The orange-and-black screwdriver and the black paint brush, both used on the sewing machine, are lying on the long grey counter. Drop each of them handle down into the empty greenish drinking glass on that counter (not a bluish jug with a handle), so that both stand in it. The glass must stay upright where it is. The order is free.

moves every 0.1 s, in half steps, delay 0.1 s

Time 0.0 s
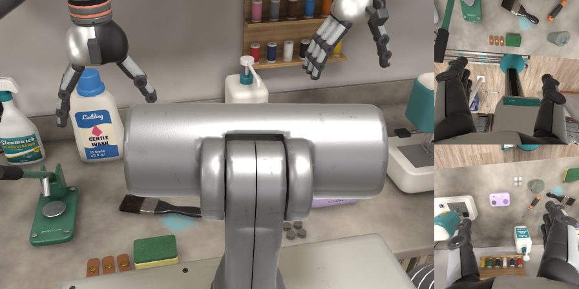C535 R561582439501600500402501481126t500425645i523574647m500574647r477574647e618562392 L454585406499600501598501519126t500576645i523426647m500426647r477426647e391565368

hold
B500503498
B500513492
B500525484
B500537476
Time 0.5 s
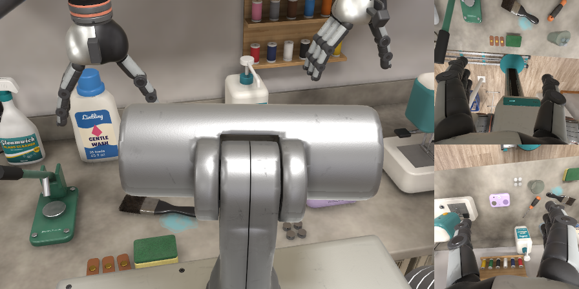C535 R561582437500600500401500483126t500425645i523574647m500574647r477574647e615562388 L453585407499600500599501516126t500576645i523426647m500426647r477426647e387565370

B499547470
B497555465
B496560462
B495562460
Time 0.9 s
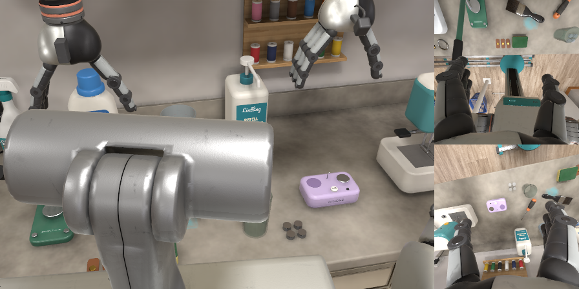C535 R551582426501600500400501494126t500425645i523574647m500574647r477574647e600562372 L441585407499600501600501506126t500576645i523426647m500426647r477426647e372565377

B492561460
B490558462
B490553465
B490545470
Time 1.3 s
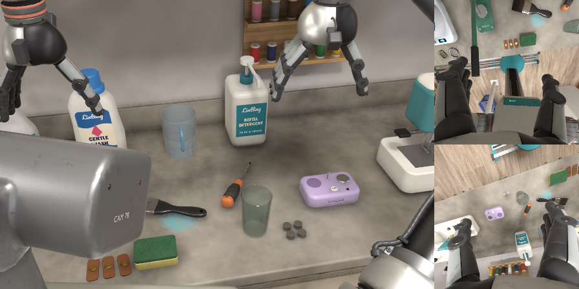C535 R540582412501600500400501506126t500425645i523574647m500574647r477574647e583562352 L428585406500600501600501494126t500576645i523426647m500426647r477426647e357565385

B491535476
B493525484
B496513491
hold
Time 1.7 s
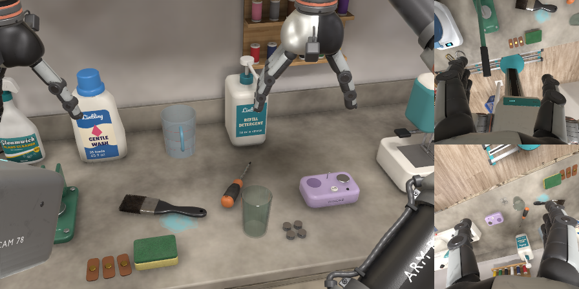C535 R534582405501600500401501511126t500425645i523574647m500574647r477574647e574562343 L422585405500600501599500489126t500576645i523426647m500426647r477426647e350565387

hold
hold
hold
hold
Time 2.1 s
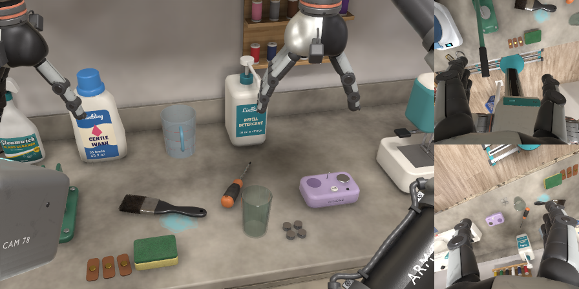C535 R536582405501600500401501511126t500425645i523574647m500574647r477574647e575562343 L424585405499600501599501488126t500576645i523426647m500426647r477426647e351565388

hold
hold
hold
hold
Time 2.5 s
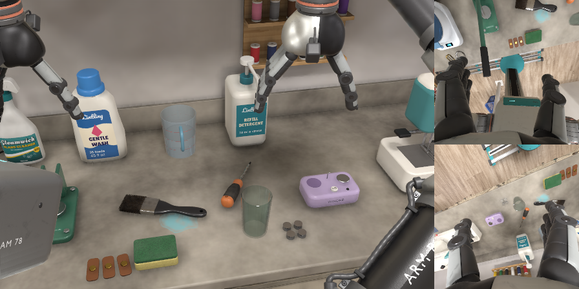C535 R535582405501600500401501511126t500425645i523574647m500574647r477574647e575562343 L423585405499600501599501489126t500576645i523426647m500426647r477426647e351565387

hold
R492512513500502500500t500505500i500495500m500495500r500495500e493494504
R485524530500504500500t500511500i500489500m500489500r500489500e484488509
R479538551500506500500t500511500i500489500m500489500r500489500e474484517
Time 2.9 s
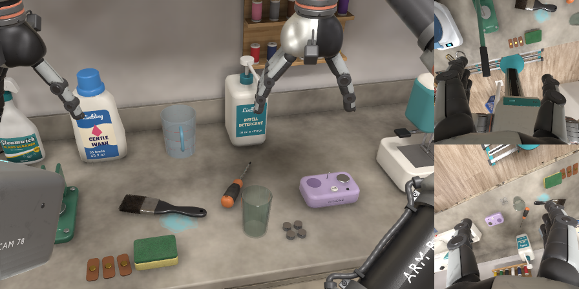C535 R534584408501600499401501513122t500429646i523569647m500569647r477569647e573561344 L423585405499600501599501489126t500576645i523426647m500426647r477426647e351565387

R471550566500506500500t500510499i500489499m500489499r500489499e467494534
R467560574500508500500t500507499i500489499m500489499r500489499e464510550
R465566579502508499500t500507500i500489500m500489500r500489500
R465570581502508499500t500506500i500488500m500488500r500488500
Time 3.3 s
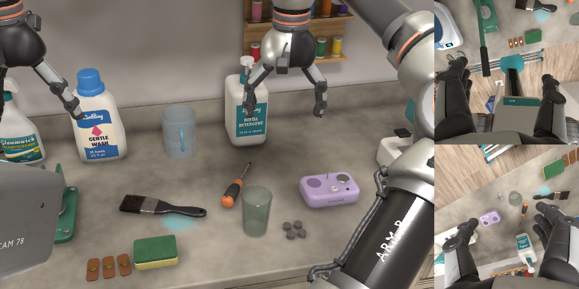C535 R527597424501600499402501518097t500439645i523554646m500554646r477554646e564562354 L423585405499600501599501489126t500576645i523426647m500426647r477426647e351565387

R465572579503508501500t500507500i500487500m500487500r500487500
R464572577503508501500t500508500i500488500m500488500r500488500
R465574574502508499500t500509499i500488500m500488500r500488500
R466578570502508499500t500509499i500495500m500495500r500495500
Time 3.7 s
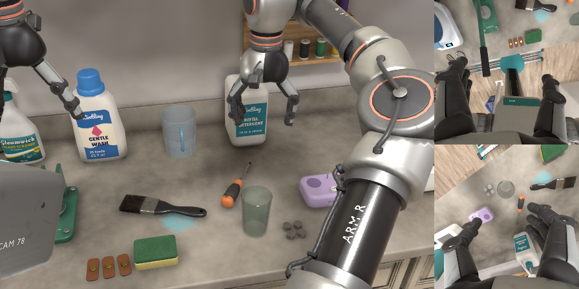C535 R519613441501600499403501525076t500447645i523541647m500541647r477541647e553570367 L423585405499600501599501488126t500576645i523426647m500426647r477426647e351565387

R467582567502508499500t500510500i500495500m500495500r500495500
R469586565503508501500t500511500i500497500m500497500r500497500
R471590560503508501500t500511500
R477594554502508499500t500502500i500497500m500497500r500497500
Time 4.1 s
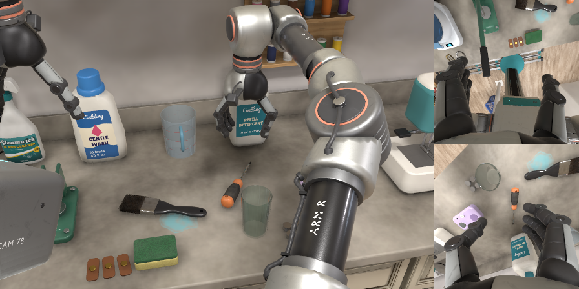C535 R512631455500600499405501531061t500458645i523536647m500536647r477536647e542581378 L423585405499600501599501488126t500576645i523426647m500426647r477426647e351565387

R480596549502510499500t500511499i500492499m500492499r500492499
R483600537502510499500t500504500i500499500m500499500r500499500
R487604525502508499500t500509499i500497500m500497500r500497500
R490602516502506499500t500500501i500503500m500503500r500503500
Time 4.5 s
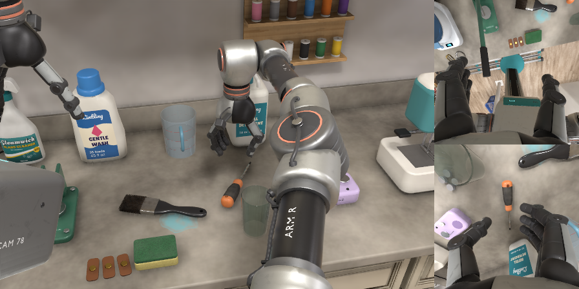C535 R508653463501600499407501537051t500464645i523532646m500532646r477532646e533595384 L423585405499600501599501489126t500576645i523426647m500426647r477426647e351565387

R493592511502504499500t500499500
R497570505i500503500m500503500r500503500
R501548502
R500524500
